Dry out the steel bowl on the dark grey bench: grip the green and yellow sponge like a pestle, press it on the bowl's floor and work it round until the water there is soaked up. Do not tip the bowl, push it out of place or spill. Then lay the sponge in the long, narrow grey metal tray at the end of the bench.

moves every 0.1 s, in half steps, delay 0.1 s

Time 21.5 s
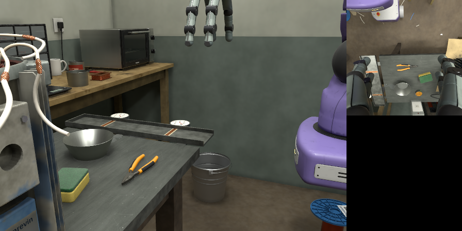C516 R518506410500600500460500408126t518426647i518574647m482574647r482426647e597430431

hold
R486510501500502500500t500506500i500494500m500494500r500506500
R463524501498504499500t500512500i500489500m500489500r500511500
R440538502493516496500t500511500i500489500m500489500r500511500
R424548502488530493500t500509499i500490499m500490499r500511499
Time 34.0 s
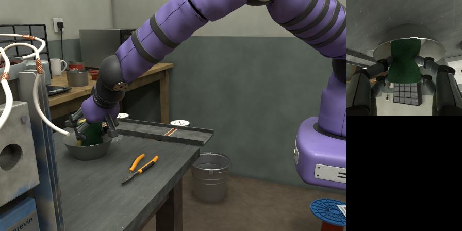C516 R442568452457569558420500440038t518473647i518527647m482529647r482470647e536480393

R479502509
R486502497
R499500486
R507500483
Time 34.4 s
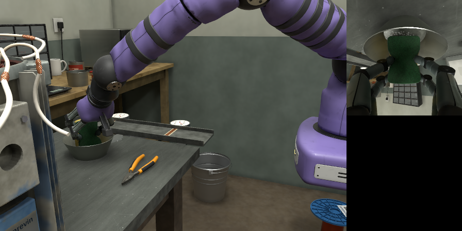C516 R439568453457570558420500440038t518473647i518527647m482529647r482470647e534482396

hold
hold
hold
hold
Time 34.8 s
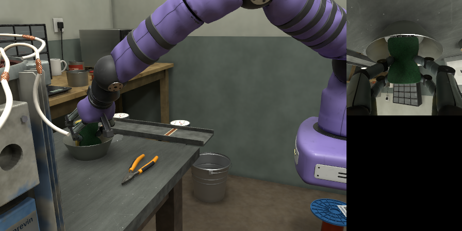C516 R439568451457570558420500440038t518473647i518527647m482529647r482470647e534482394

hold
hold
hold
hold
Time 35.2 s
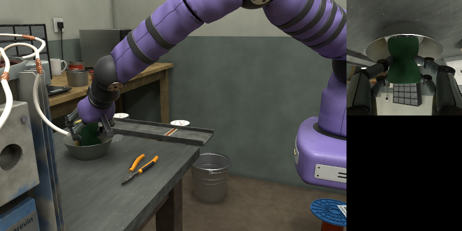C516 R439568451457570558420500440038t518473647i518527647m482529647r482470647e534482394

hold
hold
hold
hold
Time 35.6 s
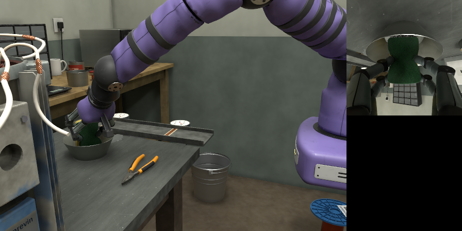C516 R439568451457570558420500440038t518473647i518527647m482529647r482470647e534482394

hold
R502478505
R502454513500502500500
R505438525500514500500
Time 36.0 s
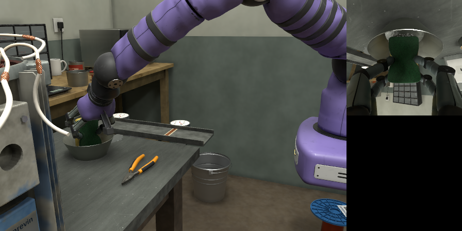C516 R440565452457570558420500440038t518473647i518527647m482529647r482470647e535480395

R505438532500526500500e501488512
R505448541500540500500
R507464547500550500500
R508482557500554500500
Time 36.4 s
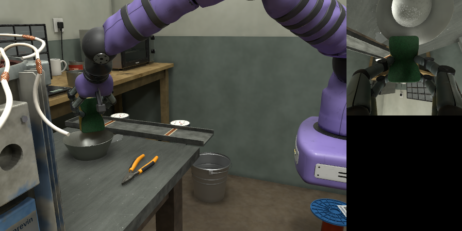C516 R441553460472570566408500461038t518473647i518527647m482529647r482470647e535478398

R509498559502554501500
R507518554502552501500
R504536543500550500500
R501552523500536500500
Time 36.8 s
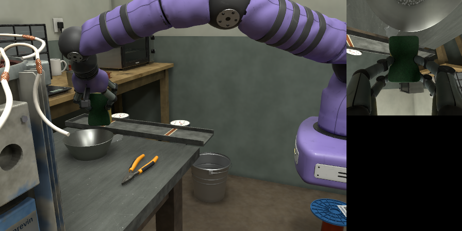C516 R444555472500569572400500500038t518473647i518527647m482529647r482470647e525490408

R500562509500520500500
R499556497500508500500
R500542500
R506522501500500500500
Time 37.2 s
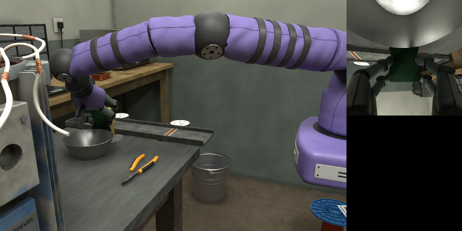C516 R444567474510570571401500514038t518473647i518527647m482529647r482470647e518506416

R512508502
R518502509
R519500519
R520500526
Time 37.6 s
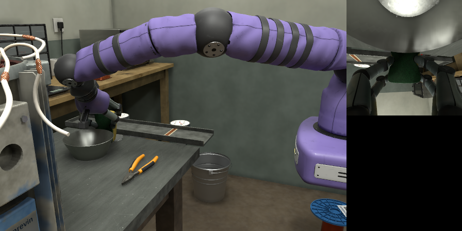C516 R447569475510569571401500514038t518473647i518528647m482529647r482470647e519505414

R519500528
R519500528
R517502527
R515500526
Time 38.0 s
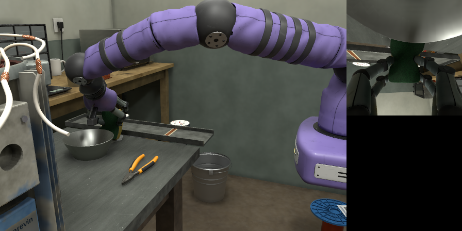C516 R451569481510570571401500514039t518473647i518528647m482529647r482470647e520500414

R514500525
R509500516
hold
hold
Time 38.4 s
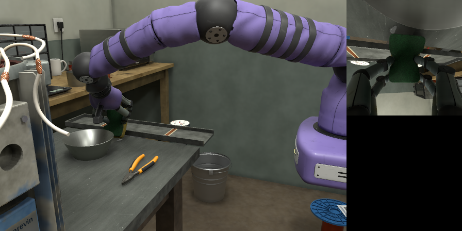C516 R453569485510570571401500514039t518473647i518528647m482529647r482470647e520498414

hold
R502500508
R505496512
R510478512
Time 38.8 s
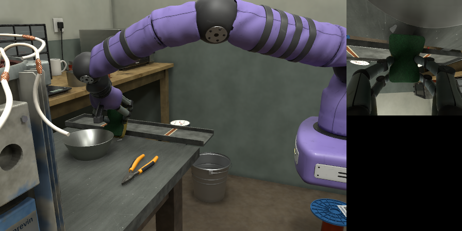C516 R453569486510570571401500514039t518473647i518528647m482529647r482470647e520498414

R511462508495494497500
R519458510482482491500
R528464515469470481500
R532476517462462477500
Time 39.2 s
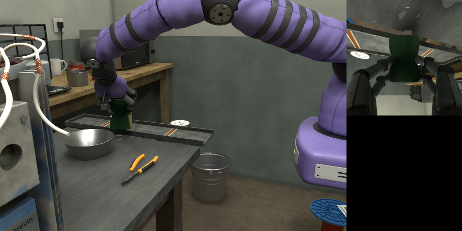C516 R457562488508575565400506505039t518473647i518528647m482529647r482470647e523489416

R530488516459460478500
R530496516459458478500e525448572
R530500516459458478500
R527504517458460477500
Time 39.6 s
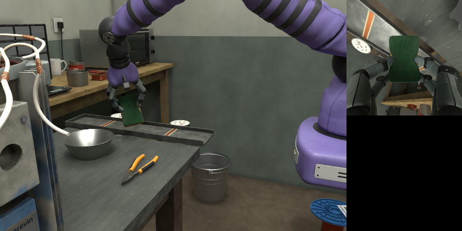C516 R463560491505591542406519470039t518473647i518528647m482529647r482470647e529473430

R526504519458460477500
R526508519458458477500
R527510517460458477500
R525514518460460477500
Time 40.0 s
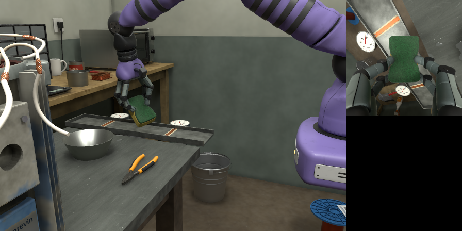C516 R469562494513598515425519437039t518473647i518528647m482529647r482470647e532471449

R521520516458460477500
R520526513458458477500
R520534513461460479500
R518544509472472485500
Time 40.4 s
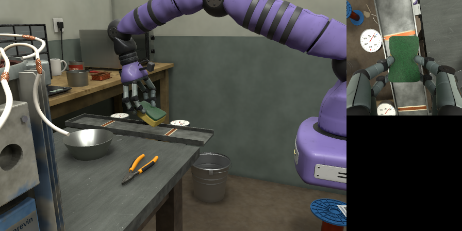C516 R474567497529595491451507413039t518473647i518528647m482529647r482470647e529484465

R516552508484486492500
R510542503
R502528501
R500512500501500498500
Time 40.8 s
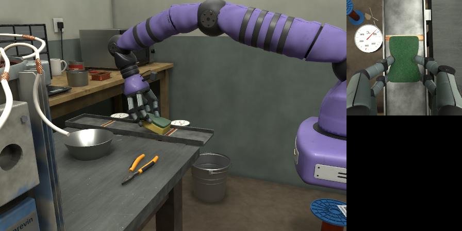C516 R477576498535592484460500408039t518473647i518528647m482529647r482470647e527496471

R500504500
R501500498500500500500
hold
hold
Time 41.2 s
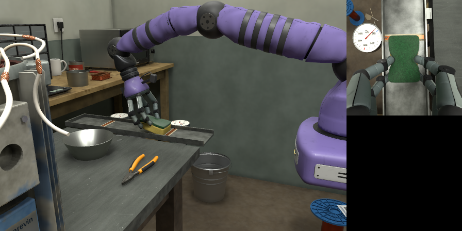C516 R477577498536592484460500408039t518473647i518528647m482529647r482470647e526498471

Ri500495499m500496499
Rt500499500i500500499m500500499r500501500
Rt500490500i500509500m500508500r500492500
Rt500484500i500515500m500513500r500487500
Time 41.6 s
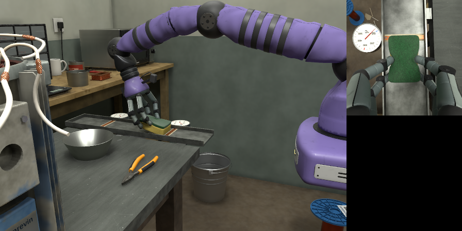C516 R477577498536592484460500408043t518471647i518530647m482531647r482468647e526498471

Rt500486499i500514499m500512499r500489499
Rt500491499i500510499m500509499r500492499
Rt500497500i500504500m500503500r500497500
hold
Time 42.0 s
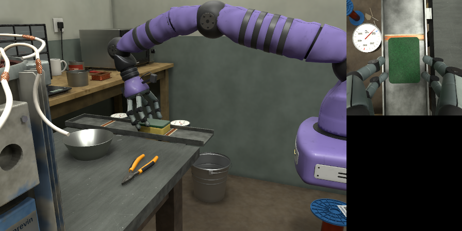C516 R477577498536592484460500408073t518455646i518545647m482544646r482456646e526498471

Rt500501500i500499500m500499500
hold
hold
hold
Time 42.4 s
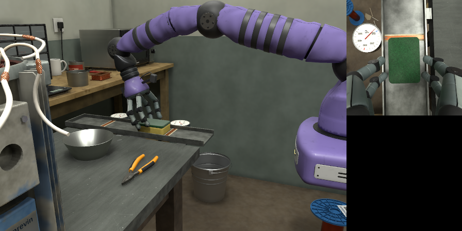C516 R477577498536592484460500408072t518456647i518544647m482544647r482456647e526498471

R503468499
R509436496
R522412489
R533406481
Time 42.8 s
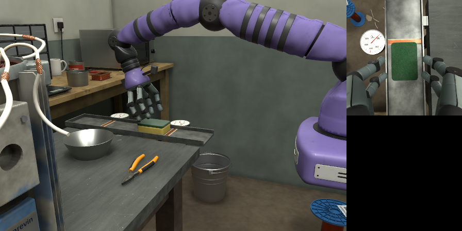C516 R479568497536592484460500408072t518456647i518544647m482544647r482456647e528493470

R541410479
R544424478
R540440481e532434474
R533454486
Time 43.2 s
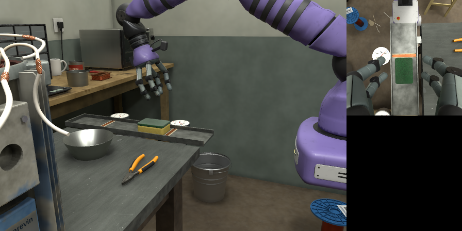C516 R487550493535592485460500408072t518456647i518544647m482544647r482456647e536473466

R520476492
hold
R500500500
hold
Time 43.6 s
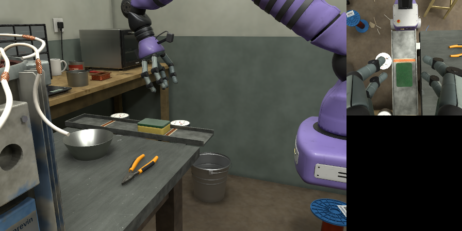C516 R491546491536592485460500408072t518456647i518544647m482544647r482456647e540466463

hold
hold
hold
hold
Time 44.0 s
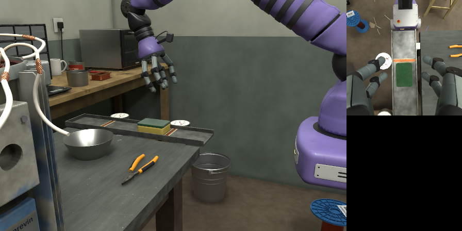C516 R491546491536592484460500408072t518456647i518544647m482544647r482456647e539467463

hold
hold
hold
hold
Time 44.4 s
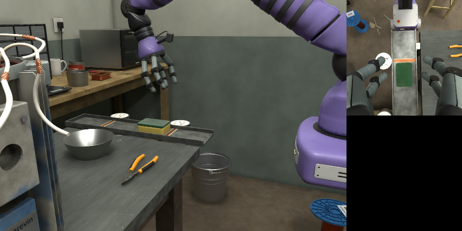C516 R491546491536592484460500408072t518456647i518544647m482544647r482456647e539467463

hold
hold
hold
hold
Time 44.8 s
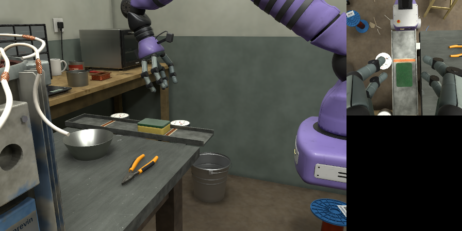C516 R491546491536592484460500408072t518456647i518544647m482544647r482456647e539467463

done
